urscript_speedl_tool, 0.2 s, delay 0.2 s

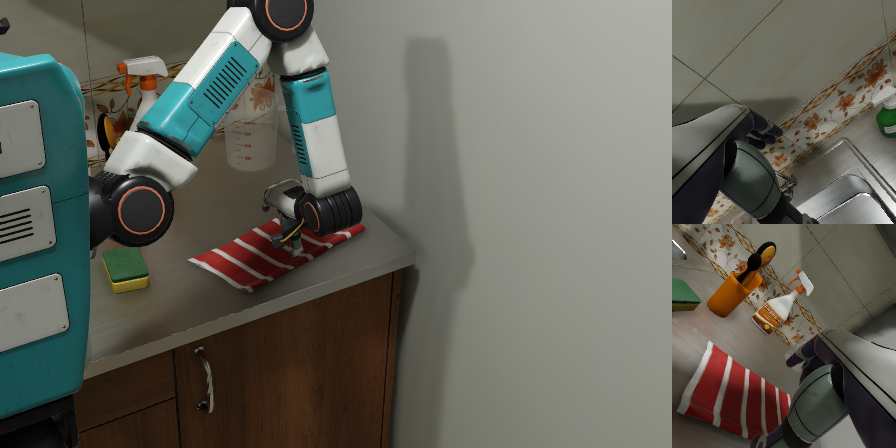R -70 967 1473, -11 91 40, -51 -40 76, 55, tips 15 -3 122, 15 97 121, 6 36 87, -9 31 79, -18 32 70. L -615 777 1558, 0 100 0, 53 0 -85, 93, tips 15 10 122, 21 -103 119, 4 -105 123, -13 -106 119, -28 -102 98. Camera 1086, 2 54 84, 100 -3 0

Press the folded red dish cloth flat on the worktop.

speedl(in_tool([0.082, 0.048, 0.116, -0.21, 0.30, -0.18]), a=5) # right
rq_move(137) # right
set_thumb([0.001, 0.022, 0.000]) # right
set_index([0.000, -0.015, 0.007]) # right
set_middle([0.000, 0.000, 0.000]) # right
set_ring([0.000, 0.000, 0.000]) # right
set_little([0.000, 0.000, 0.000]) # right
speedl(in_tool([0.000, 0.000, 0.000, 0.00, 0.00, 0.00]), a=5) # left
rq_move(0) # left
set_thumb([0.000, 0.000, 0.000]) # left
set_index([0.000, 0.000, 0.000]) # left
set_middle([0.000, 0.000, 0.000]) # left
set_ring([0.000, 0.000, 0.000]) # left
set_little([0.000, 0.000, 0.000]) # left
